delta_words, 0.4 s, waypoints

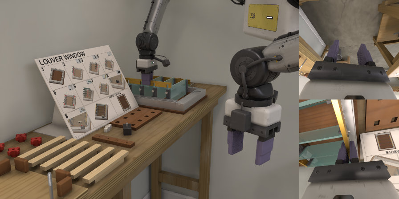R -11 343 1440, 0 100 0, -47 0 -88, 8. L 198 293 626, 0 100 -1, 66 -1 -75, 52. Base. Camera 453, 0 28 96, 100 0 0

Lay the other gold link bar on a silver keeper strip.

R down 4 tipaway 0 close 7 L right 0 B500500500
